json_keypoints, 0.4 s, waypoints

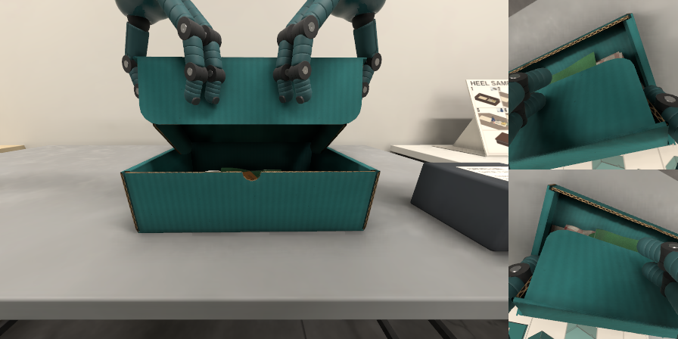R 413 -88 170, -5 12 -99, -42 90 13, 81, tips 0 -51 145, 12 44 147, -12 50 146. L 412 98 168, -7 -12 -99, 45 88 -13, 79, tips 0 51 145, 12 -42 147, -12 -49 146. Base. Head 0 19. Camera 188 0 151, 95 0 -32, 0 -100 0
{"right": {"points": [418.7, -102.7, 288.6, 434.0, -133.5, 163.1, 391.2, -43.1, 176.2], "thumb": [0.0, -50.8, 145.1], "index": [11.5, 44.1, 146.8], "middle": [-11.5, 50.4, 146.4]}, "left": {"points": [420.7, 111.9, 287.2, 434.9, 141.6, 161.6, 389.8, 54.4, 175.0], "thumb": [0.0, 50.6, 145.4], "index": [11.5, -42.2, 146.7], "middle": [-11.5, -49.2, 146.4]}, "base": [0.0, 0.0, 0.000], "head": [0.000, 0.331]}

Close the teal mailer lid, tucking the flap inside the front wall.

{"right": {"points": [399.6, -87.1, 247.7, 418.9, -126.4, 126.7, 379.3, -42.3, 128.8], "thumb": [0.0, -50.0, 145.9], "index": [11.5, 48.1, 146.8], "middle": [-11.5, 51.7, 146.5]}, "left": {"points": [400.6, 97.8, 245.5, 419.0, 135.7, 124.4, 378.4, 55.0, 126.7], "thumb": [0.0, 49.5, 146.0], "index": [11.5, -45.8, 146.7], "middle": [-11.5, -49.2, 147.3]}, "head": [0.002, 0.331]}
